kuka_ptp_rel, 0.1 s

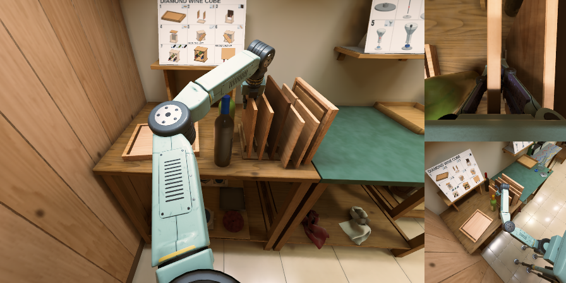R joints -13 107 79 66 95 88 -45, 888 -245 181, 41 -9 -91, -16 -99 3, 12. Torso joints 618. Base. Camera 242 -10 509, 77 -9 -63, -11 -99 0

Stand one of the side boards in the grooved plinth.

PTP_REL {A1 0.89, A2 1.16, A3 -0.38, A4 -2.19, A5 -0.59, A6 0.96, A7 1.21}
GRIP(0.0)
